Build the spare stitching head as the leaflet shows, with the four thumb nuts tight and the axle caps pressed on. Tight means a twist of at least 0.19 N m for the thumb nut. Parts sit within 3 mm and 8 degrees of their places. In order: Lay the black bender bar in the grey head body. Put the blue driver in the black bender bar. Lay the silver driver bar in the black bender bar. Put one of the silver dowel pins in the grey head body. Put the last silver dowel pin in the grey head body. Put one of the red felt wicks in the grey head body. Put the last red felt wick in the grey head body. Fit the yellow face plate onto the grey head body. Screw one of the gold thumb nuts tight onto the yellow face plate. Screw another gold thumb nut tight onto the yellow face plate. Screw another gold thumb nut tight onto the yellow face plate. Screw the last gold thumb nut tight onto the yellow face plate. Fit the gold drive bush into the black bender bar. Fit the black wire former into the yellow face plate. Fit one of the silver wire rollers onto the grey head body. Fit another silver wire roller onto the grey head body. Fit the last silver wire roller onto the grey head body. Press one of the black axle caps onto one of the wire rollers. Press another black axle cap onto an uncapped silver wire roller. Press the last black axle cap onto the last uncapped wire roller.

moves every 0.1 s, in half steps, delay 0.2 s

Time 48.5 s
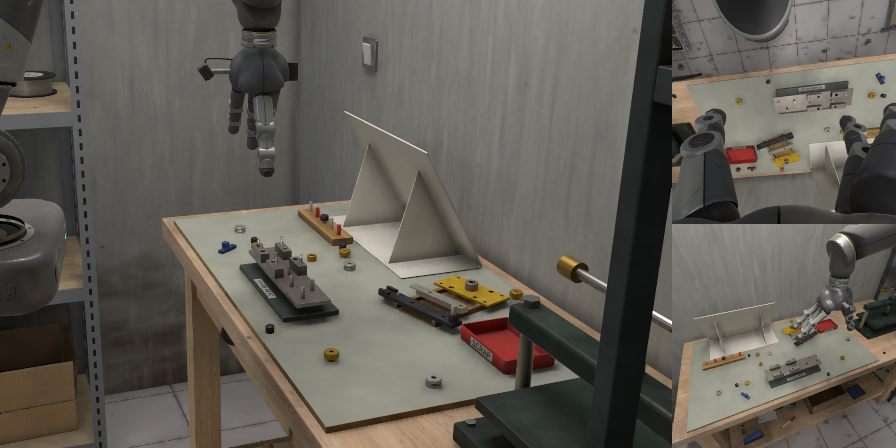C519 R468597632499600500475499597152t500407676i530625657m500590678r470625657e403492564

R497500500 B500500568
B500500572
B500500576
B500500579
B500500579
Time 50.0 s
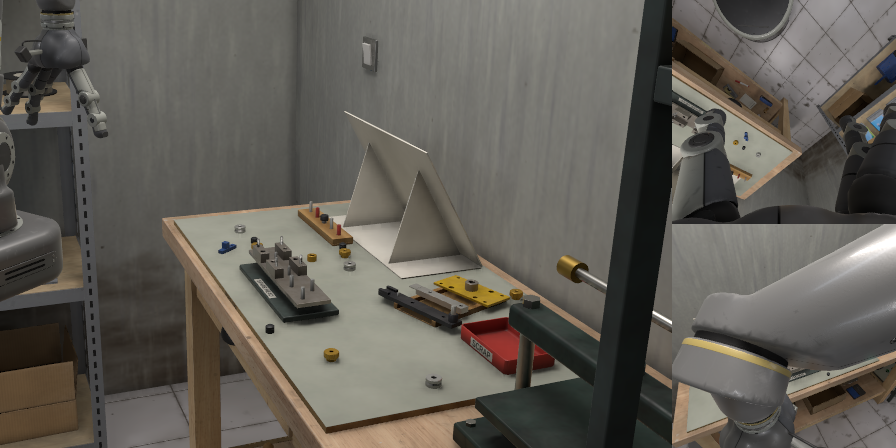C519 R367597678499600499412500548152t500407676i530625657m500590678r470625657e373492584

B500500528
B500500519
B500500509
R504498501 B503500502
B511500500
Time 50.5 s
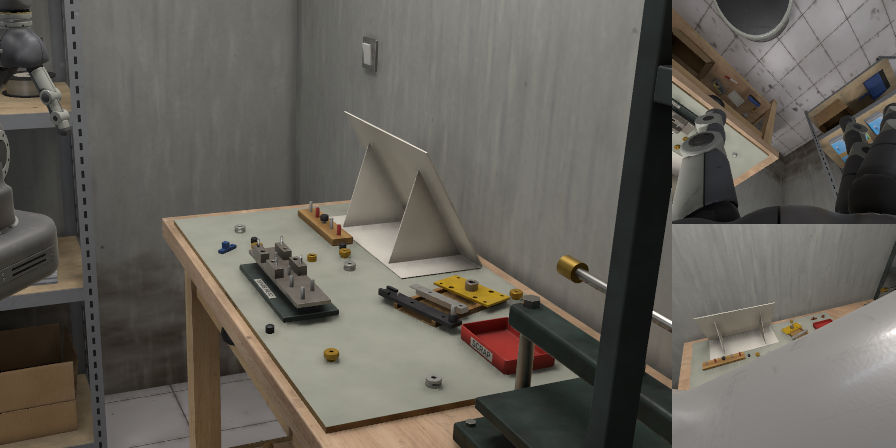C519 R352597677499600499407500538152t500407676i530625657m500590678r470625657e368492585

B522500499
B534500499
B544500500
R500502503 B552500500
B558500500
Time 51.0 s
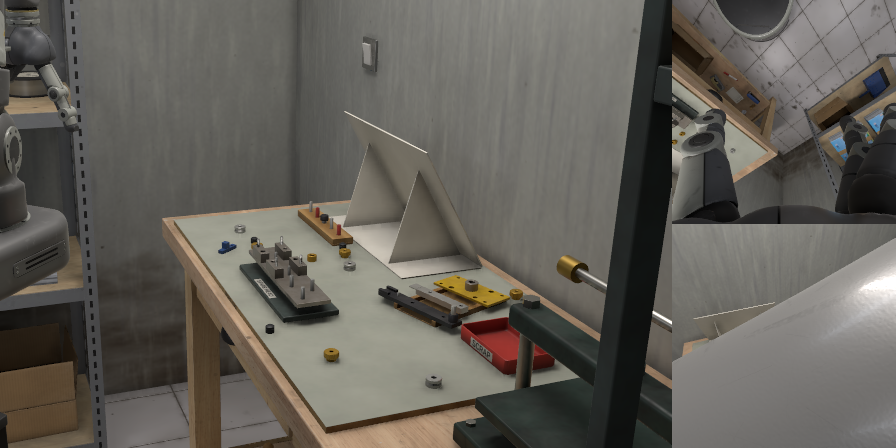C519 R356596688499600500407500538152t500407676i530625657m500590678r470625657e374492598

B561500500
B563500500
B562500500
B559500500
B553500500
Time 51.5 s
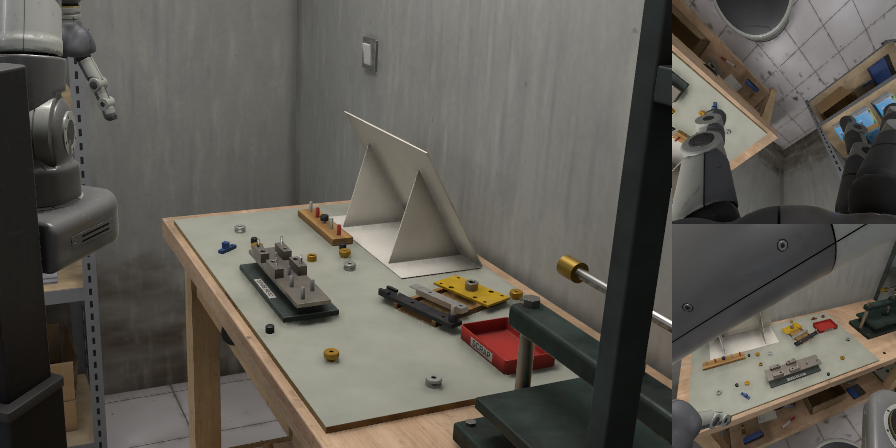C519 R369597719499600499407500538152t500407676i530625657m500590678r470625657e387492630

B546500500
B537500500
B526500500
B514500500
B504500498
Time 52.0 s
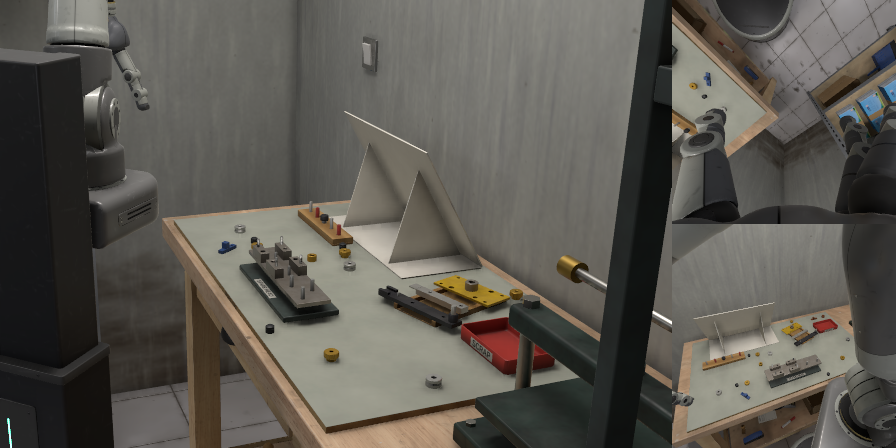C519 R378597742499600499407500538152t500407676i530625657m500590678r470625657e394492649

B500500492
B500500482
B500500471
R506502502 B500500462
B500500453
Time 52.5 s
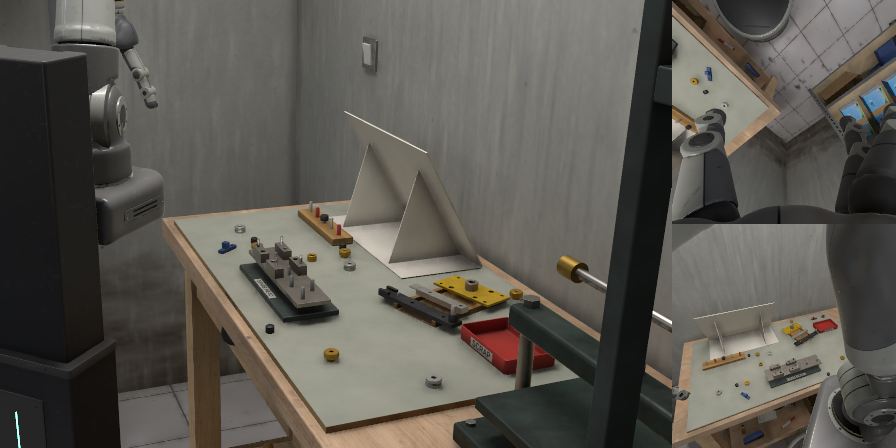C519 R382596745499600499408500540152t500407676i530625657m500590678r470625657e397492652

R501498498 B499500446
B499500439
B500500433
R503500500 B500500428
B500500425
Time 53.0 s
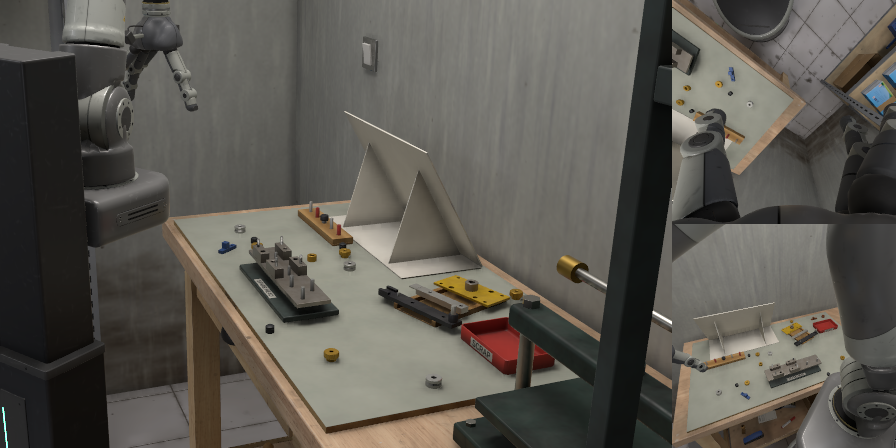C519 R413596744499600500419500559152t500407676i530625657m500590678r470625657e408492649

B500500423
B500500422
B500500423
B500500425
B500500427
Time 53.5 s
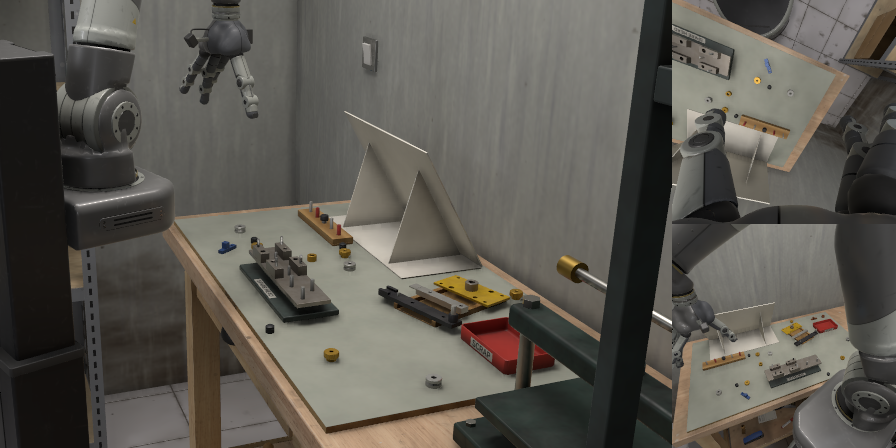C519 R449597733499600500438500578152t500407676i530625657m500590678r470625657e418492644

B500500432
B500500438
B500500445
B500500451
R497500500 B500500460
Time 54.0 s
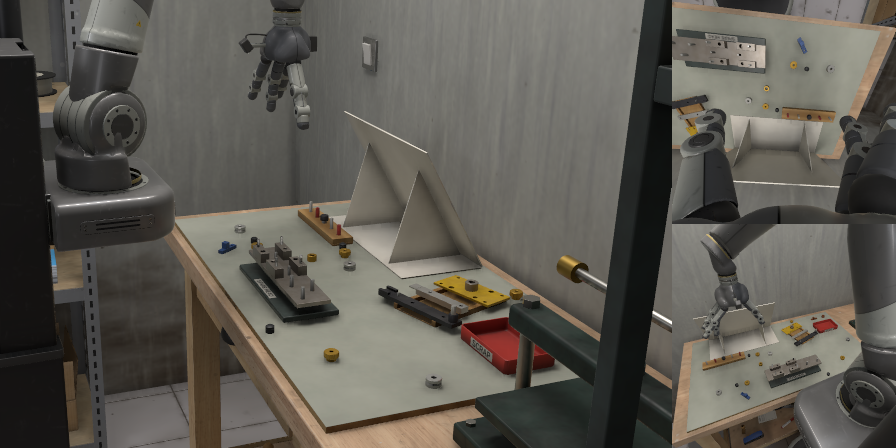C519 R481597713499600500461499592152t500407676i530625657m500590678r470625657e427492636

B500500470
B500500479
R499500502 B500500489
R499500502
hold
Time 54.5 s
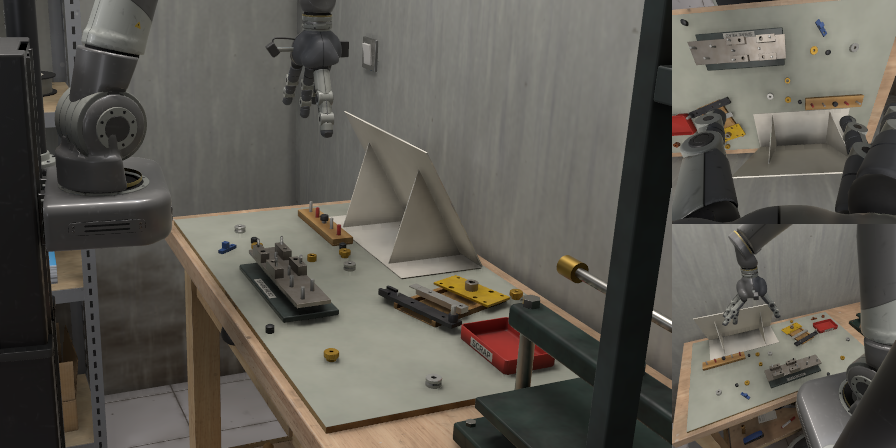C519 R495597699499600500474499597152t500407676i530625657m500590678r470625657e431492631

hold
hold
hold
R502502497500502500500t500508500m500492500
R503506492500504500500t500512500m500488500
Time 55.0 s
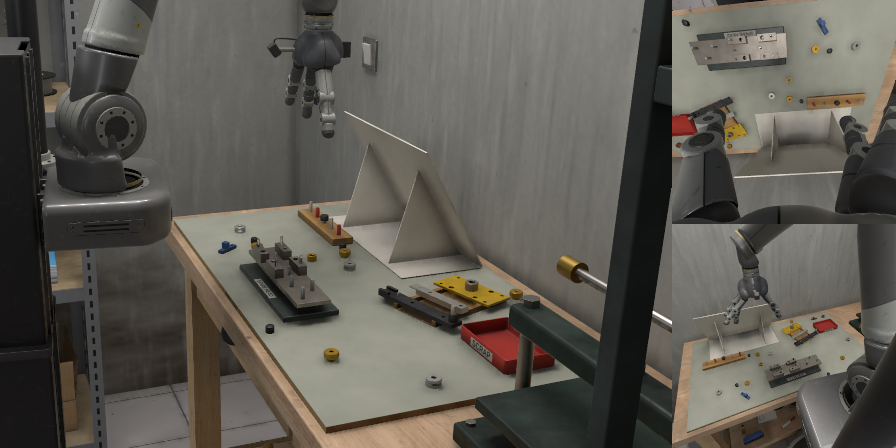C519 R495597699499600500475500597152t500407676i530625657m500590678r470625657e431492631

R508510483500506500500t500511500m500489500
R513514474500510500500t500509499m500490499
R516522467500514500500t500507499m500489499
R520528462500516500500t500507500m500489500
R522530456500518500500t500506500m500488500
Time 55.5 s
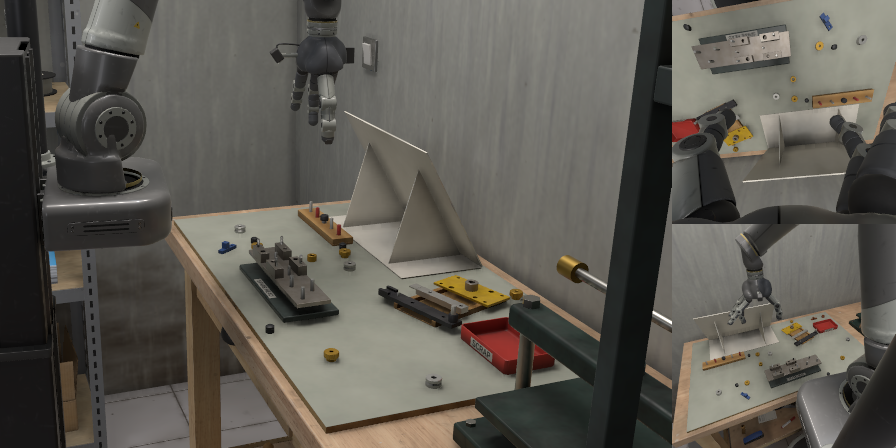C519 R498600693499600500483500599125t500423676i530625657m500572678r470625657e431492630

R523532452500522500500t500507500m500488500
R524532450500522500500t500508500m500488500
R524532450500520500500t500508499m500488500
R524534450501520498500t500509499m500488500
R524534450501522498500t500509500m500488500
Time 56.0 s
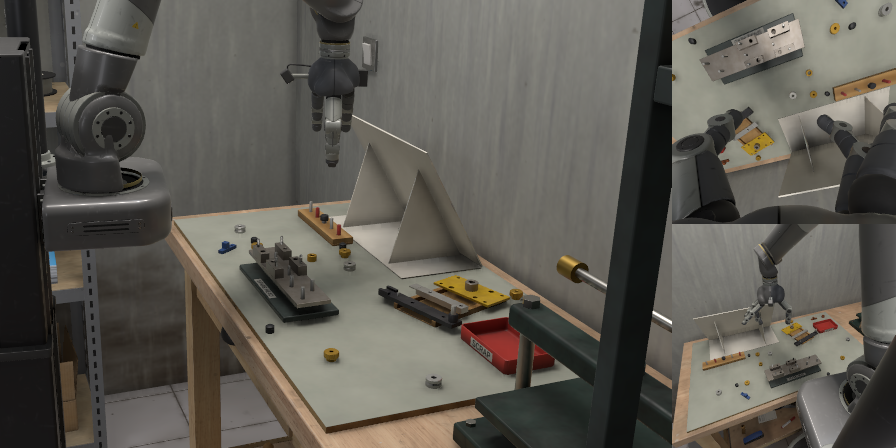C519 R505609680499600500503500600097t500433676i530625657m500554678r470625657e434492628

R524532450500522500500t500509500m500488500
R524532453500520500500t500510500m500488500
R524534453500520500500t500510500m500488500
R524534453498522499500t500510500m500495500
R526534454498522499500t500512500m500495500
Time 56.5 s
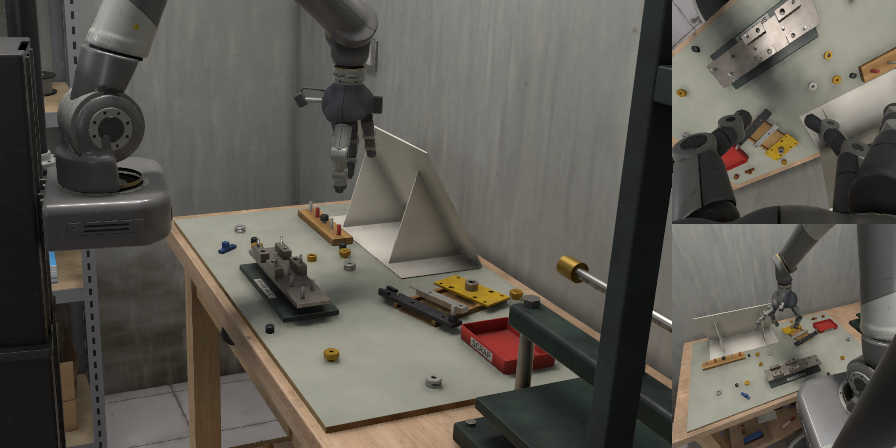C519 R512619666499600501523499597066t500446676i530625657m500535678r470625657e439494627

R526536454500520500500t500512500
R529536454500520500500t500512500
R529536457500520500500t500512500
R531538461501520498500t500506499i500498502m500489498r500498502
R532540462500520497500t500503500i500500501m500499500r500500501
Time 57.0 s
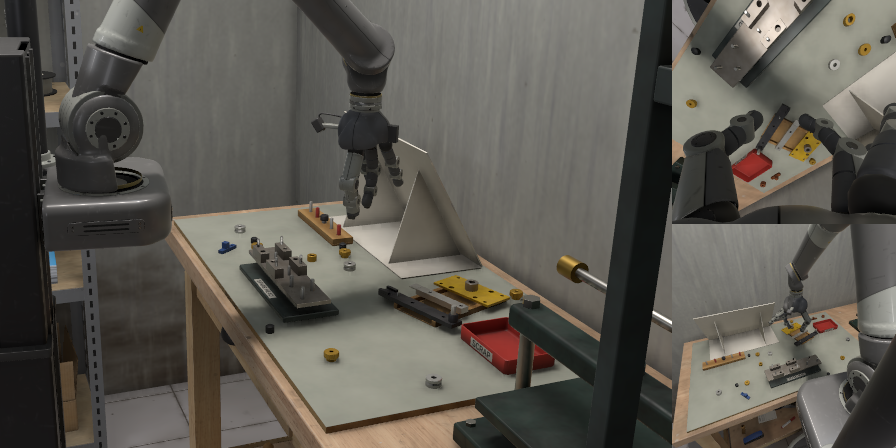C519 R520629653499600501543500590045t500462676i530625657m500531678r470625657e447497627

R537540463498520499500t500503500m500502500
R542542467500520500500t500502500
R542544472501520498500
R544544473501518498500i500501499r500501499
R544544473500518500500
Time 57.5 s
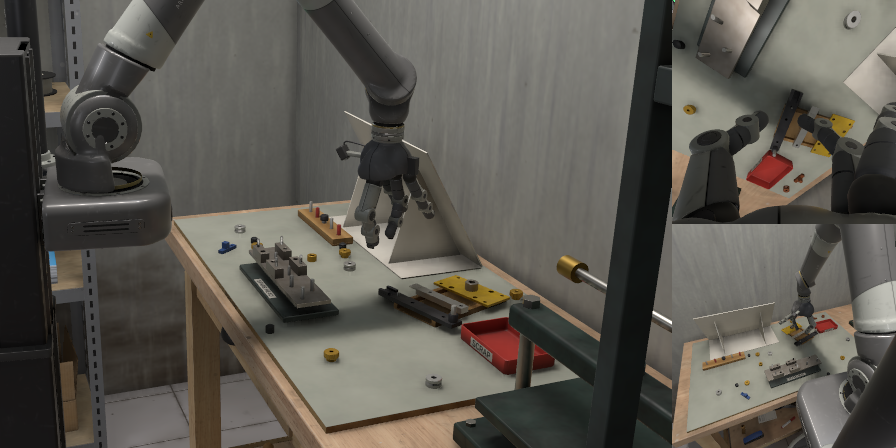C519 R531641643499600501560500580040t500467676i530624658m500530678r470624658e459504628

R545544472498520499500
R543542475500518497500
R536538480501514498500
R529530482501512498500
R524522486500510497500
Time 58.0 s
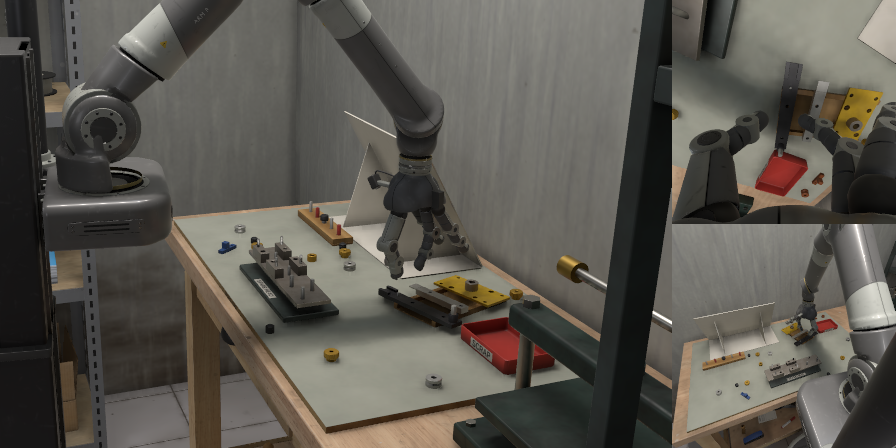C519 R541652636499600501572500570040t500467676i530623658m500530678r470623658e470512629

R516514492500508497500
R508508496500504500500
R504504498
hold
hold
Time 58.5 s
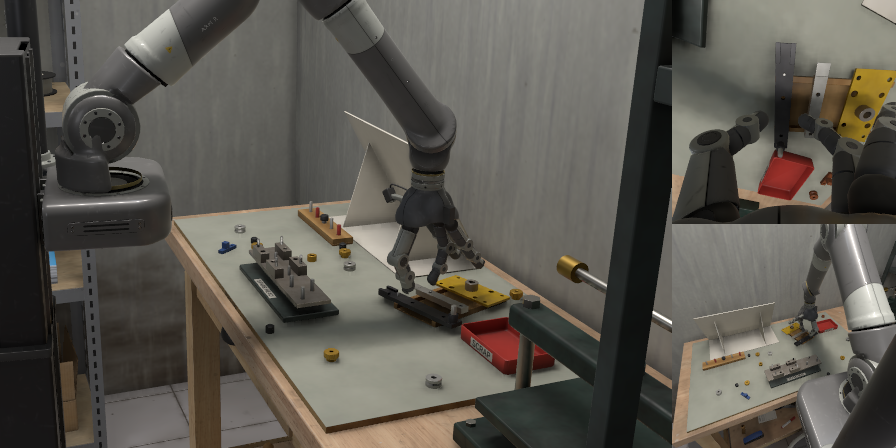C519 R546657633499600501577500564040t500467676i530623658m500530678r470623658e476518628

hold
R498502499
R500506497
R500510497
R500512497
R500512497
R500510497
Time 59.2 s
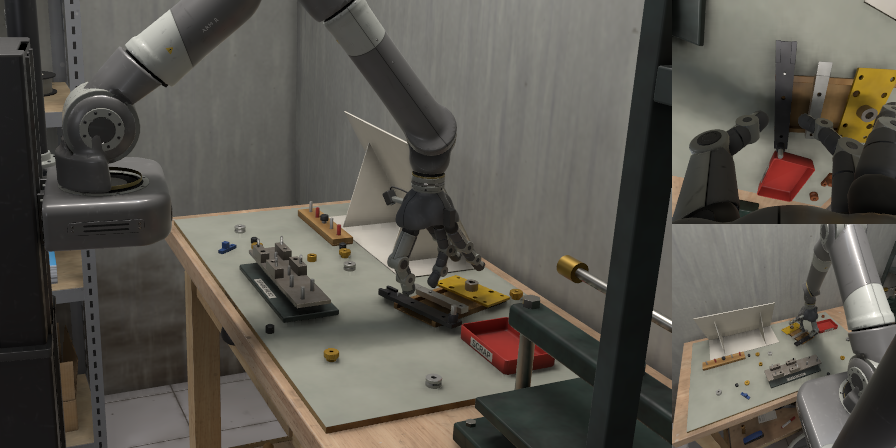C519 R546658633499600501577500564040t500467676i530623658m500530678r470623658e476519628

R501510498
R501510498
R501510498
R500510497
R500510497
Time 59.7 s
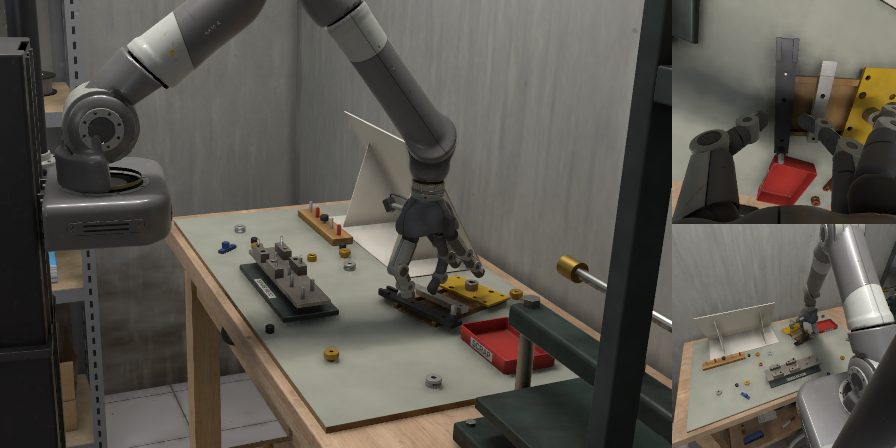C519 R547662632499600501577500564040t500467676i530623658m500530678r470623658e478521628

R500512500
R500512500
R500510500
R500510500
R500510500
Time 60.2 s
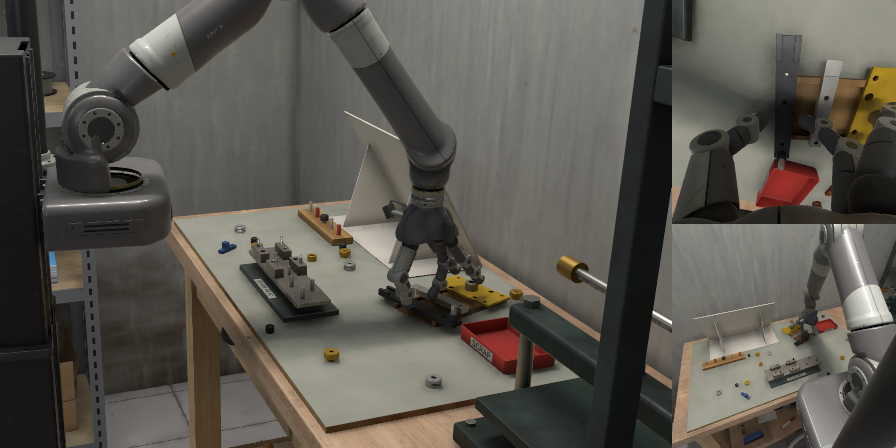C519 R547665632499600501577500564040t500467676i530623658m500530678r470623658e480523628

R500510500
R500512500
R500512500
R500510500
R500508500
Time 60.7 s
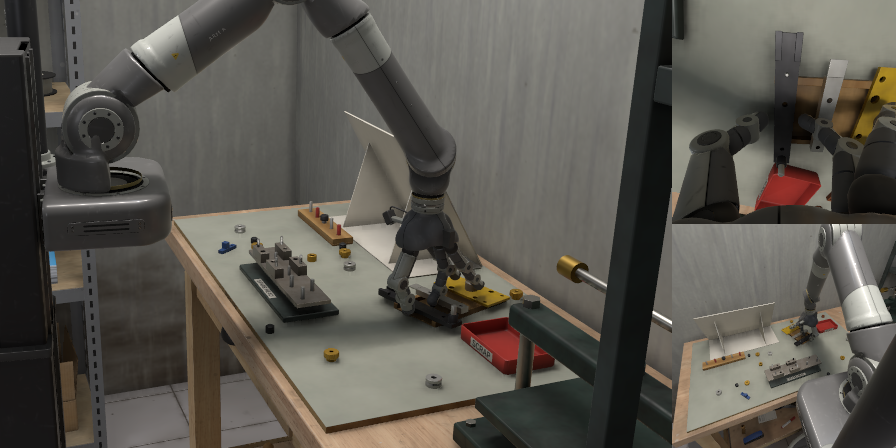C519 R547668632499600501577500564040t500467676i530623658m500530678r470623658e481524628

R500498500m500503501
hold
Rm500503501
Rm500503501
hold
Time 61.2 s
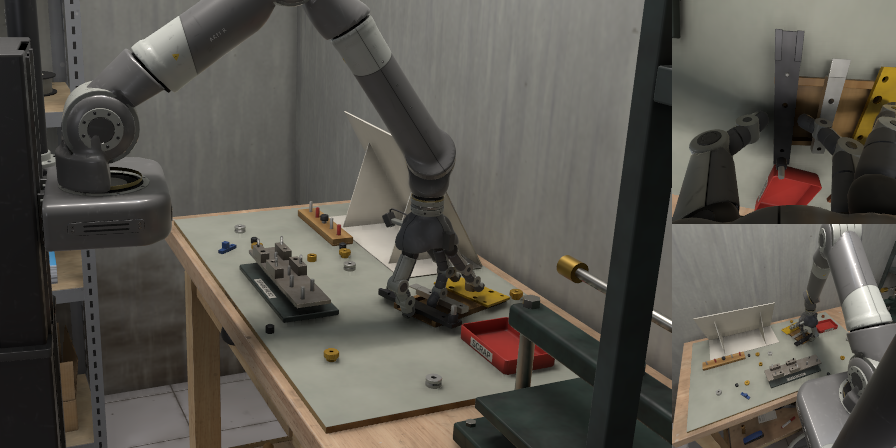C519 R547668632500600501577499564039t500467676i530623658m500530678r470623658e481524628

hold
Rm500499500
Rt500507498i500499500m500489497r500499500
Rt500516496i500496503m500476492r500496503
Rt500524492i500494505m500465485r500494505
Rt500517494i500494505m500475489r500494505
Rt500496502i500511491m500509503r500511491
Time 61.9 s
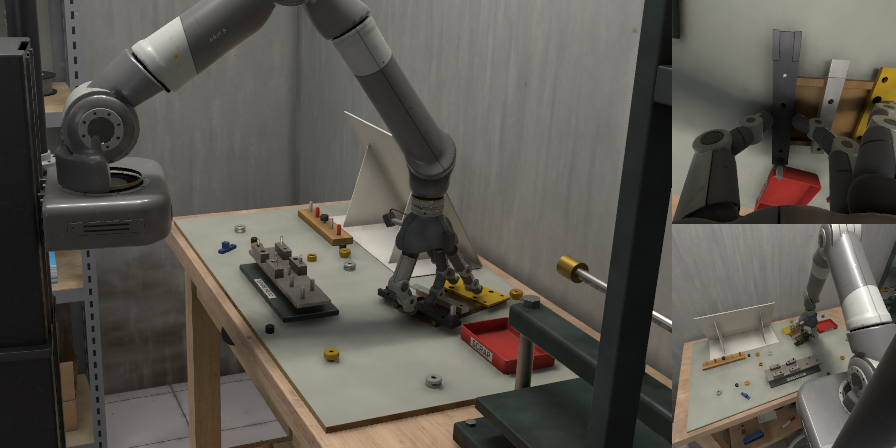C519 R547668632500600501577500564021t500474674i530616665m500519675r470616665e481525628

R498500499501500498500i500511490m500511504r500511490
R498502499502500497500t500495503i500509492m500512504r500509492
R500504500504500495500t500497501i500505496m500505501r500505496
R500502500505500494500t500499500i500503497m500499499r500503497
R498502499505502494500t500501499i500504497r500504497
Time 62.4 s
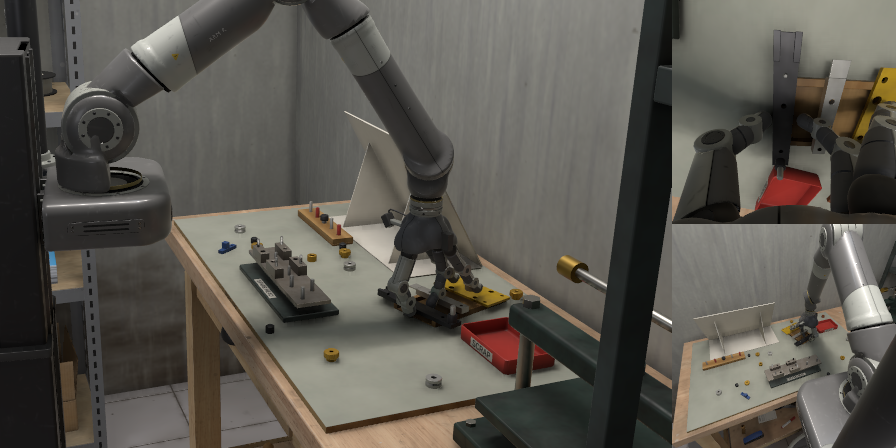C519 R547669632502600503576497564036t500470677i530621660m500529679r470621660e481524627

R498502499504500495500
R500502500502500497500i500501499m500499500r500501499
hold
Ri500501499r500501499
hold
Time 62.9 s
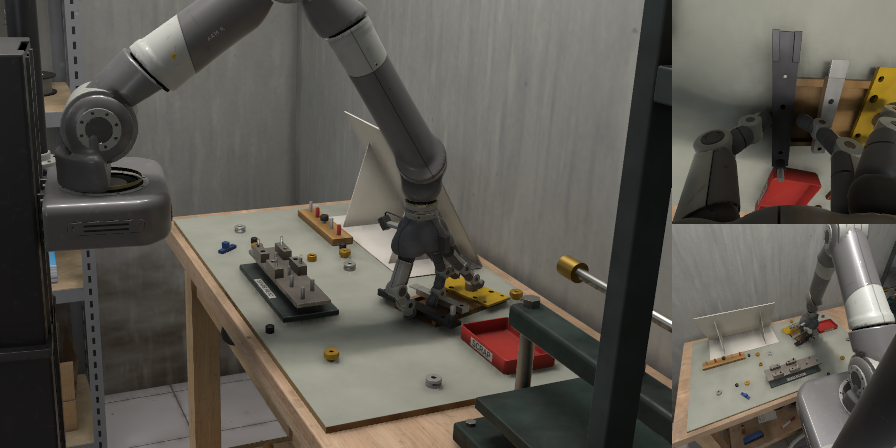C519 R546669632506600506577492564033t500471676i530624658m500527678r470624658e481523624

hold
R498500499
R498500499499500502500
R498500499
R498502499499500502500
hold
R498500499
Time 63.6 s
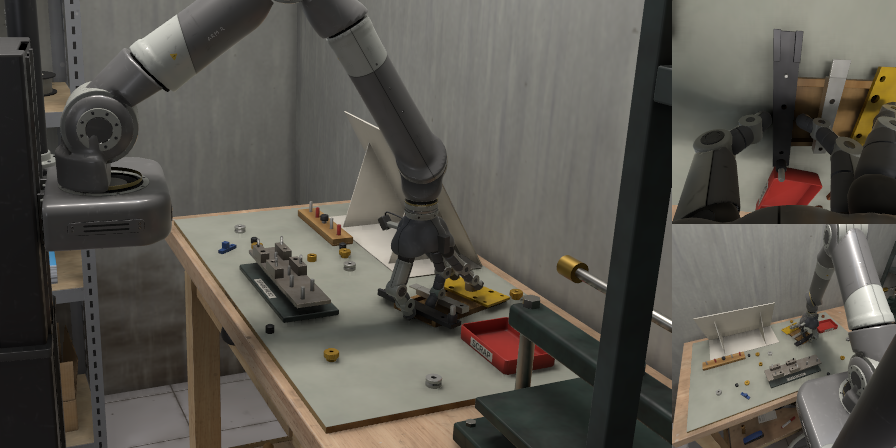C519 R546669632505600505577493564033t500471676i530623658m500527678r470623658e481523625

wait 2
Rt500504500m500496500
Rm500495500
Rt500504500m500495500
Rt500504500m500499500
Rt500504500
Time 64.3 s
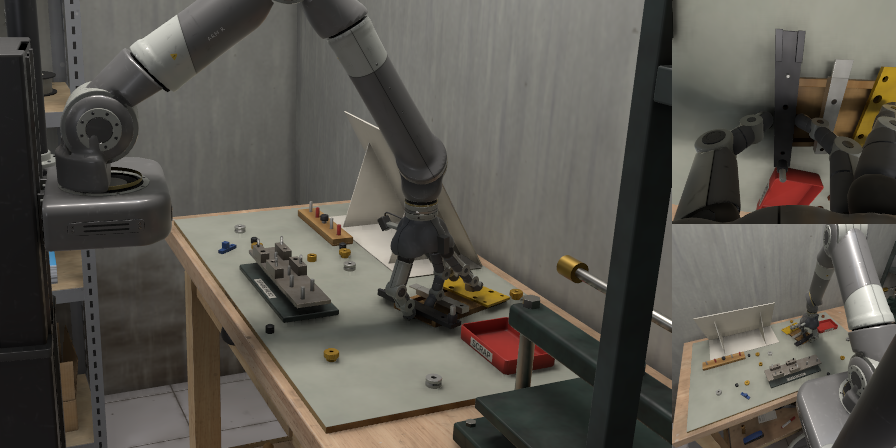C519 R546669631504600505577493564027t500474676i530623658m500524678r470623658e481523625

Rt500504499i500501499m500492498r500501499
Rt500512495i500498502m500478491r500498502
Rt500520491i500494505m500466484r500494505
Rt500522491i500491507m500464483r500491507
R500498500t500522491i500491507r500491507
Ri500492506r500492506
Ri500492505r500492505
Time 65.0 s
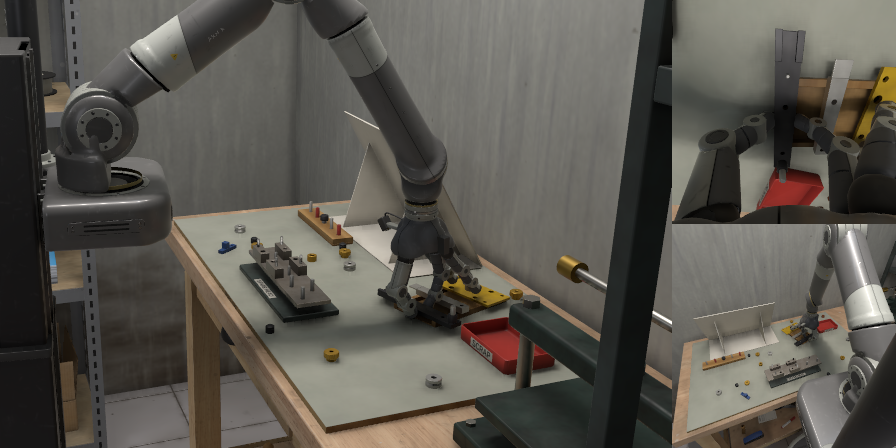C519 R546669631504600505577494564021t500477675i530616665m500522677r470616665e481523625

Ri500494504r500494504
Ri500495503r500495503
Ri500495503r500495503
hold
R500496500
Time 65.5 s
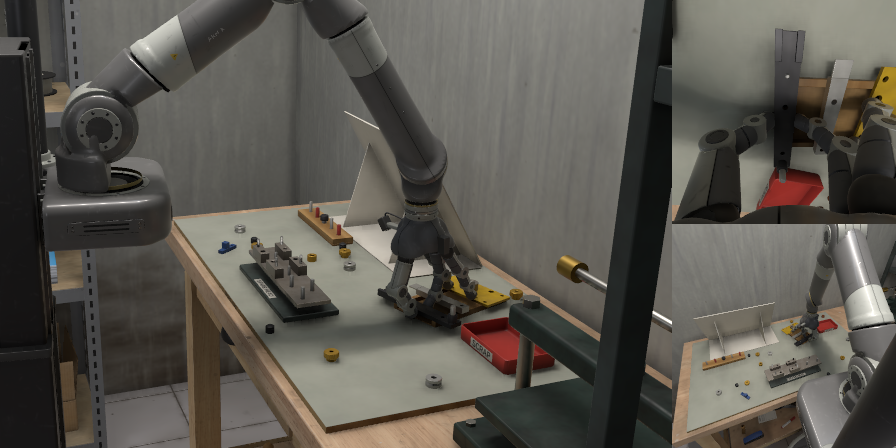C519 R546669631504600505577494564021t500477675i530606671m500522677r470606671e481523625

Ri500497501r500497501
hold
Ri500497501r500497501
Ri500496502r500496502
R500494500i500495502r500495502
R500490500
R498484499
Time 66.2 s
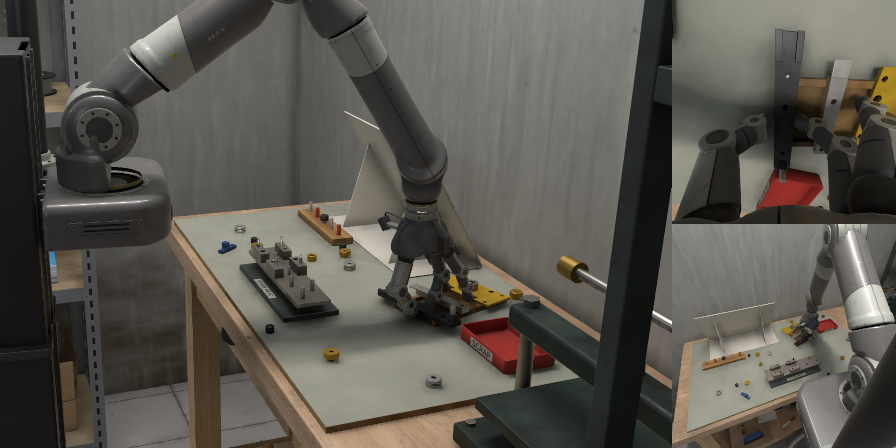C519 R546669631504600505577494564021t500477675i530598675m500522677r470598675e481523625

R498480499
R500474500
R500472500
R500476500
R500482500
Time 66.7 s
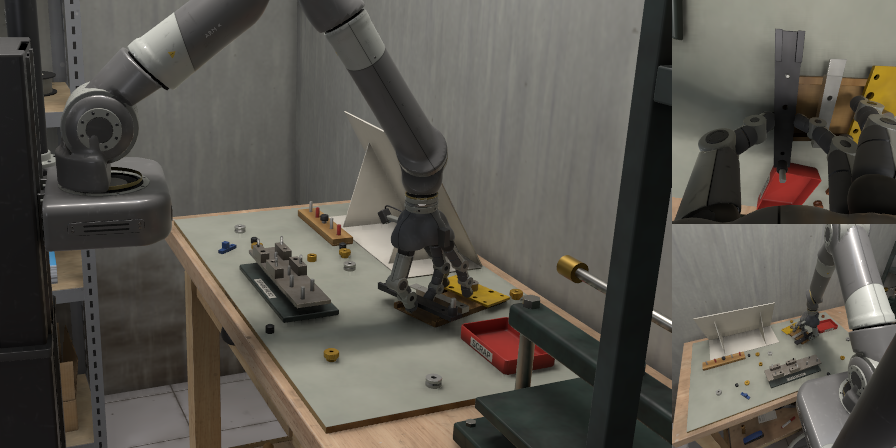C519 R546665631504600505577493564021t500477675i530595676m500522677r470595676e479520625

R500488500
hold
hold
hold
hold
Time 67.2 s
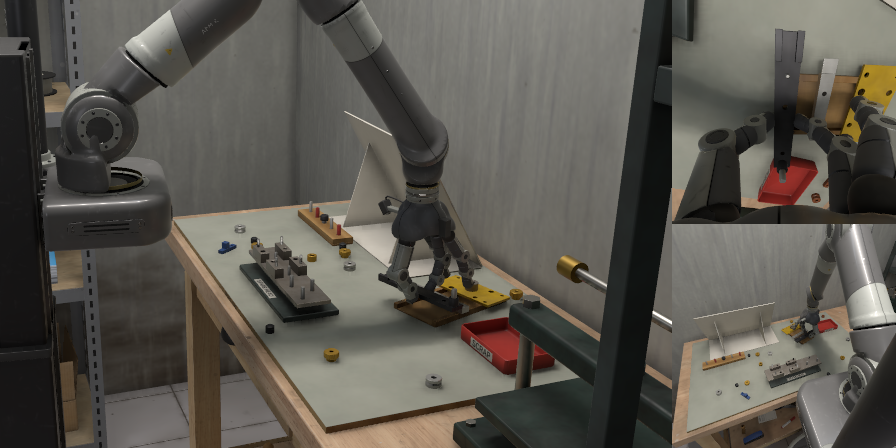C519 R546662631504600505577494564021t500477675i530595676m500522677r470595676e477518624

hold
R500498500
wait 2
R495494503
R488490506
R479480511500502500500
R469472516500504500500
R461464520500504500500
R454460523500506500500
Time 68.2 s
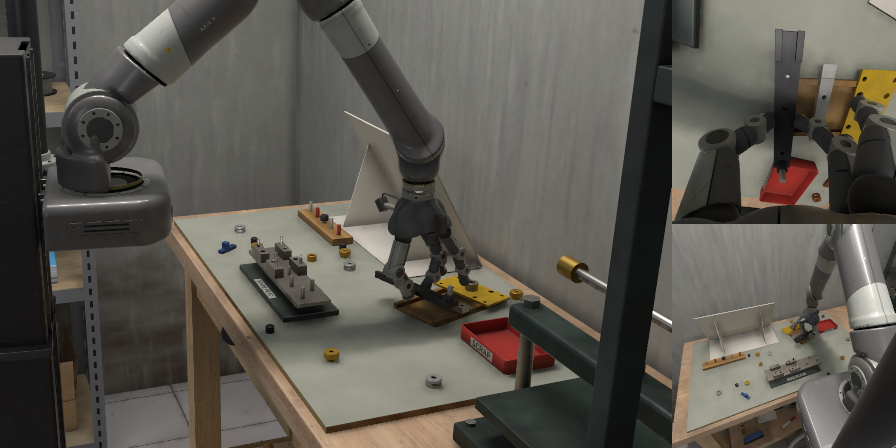C519 R543659633505600505578493563021t500477675i530595676m500522677r470595676e473514626

R451460523500506500500
R451462523499506502500
R449470526500506503500
R447480529500506503500
R444490530499508502500
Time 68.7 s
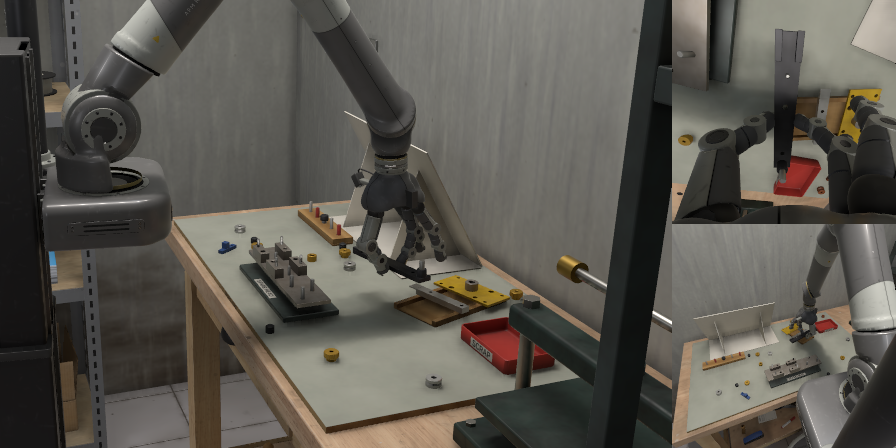C519 R530649640505600505581493558021t500477675i530595676m500522677r470595676e460505628

R444494530500508500500
R444496530500508500500
R444496530499508502500
R442496531500506503500
R442496531502506501500
